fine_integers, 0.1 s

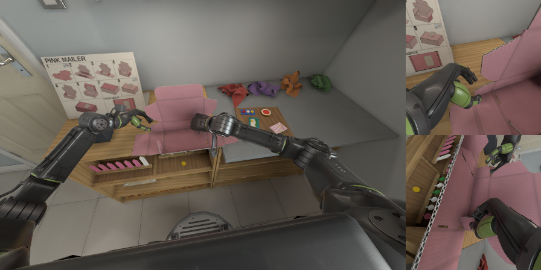R 530 -66 41, 58 -23 -78, 38 93 1, 0, tips 13 44 121, 20 57 124, 4 54 122, -10 43 56, -22 42 51. L 568 184 60, 3 -57 -82, -100 0 -3, 36, tips 15 -22 124, 24 -72 125, 7 -72 125, -10 -40 66, -22 -39 59. Base. Head -8 52. Camera 95 -9 542, 61 -9 -79, -14 -99 0
52968,-6593,4126,4779,24257,-1578,0,1309,4405,12064,1983,5668,12387,378,5413,12234,-999,4325,5562,-2162,4163,5109,56756,18448,6038,18776,-18907,6239,3569,1492,-2155,12412,2355,-7229,12525,670,-7218,12523,-981,-4023,6588,-2156,-3891,5906,0,0,0,-1409,9060

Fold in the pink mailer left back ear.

52902,-6703,3236,4795,24389,-1673,0,2130,7501,10240,2021,3861,11576,516,3887,11336,-1013,4357,5532,-2121,4116,5148,56670,17310,4438,18869,-18822,6277,3426,1510,-2213,12416,2351,-7198,12522,665,-7156,12517,-984,-4014,6587,-2098,-3884,5822,10,15,-1,-1409,9058
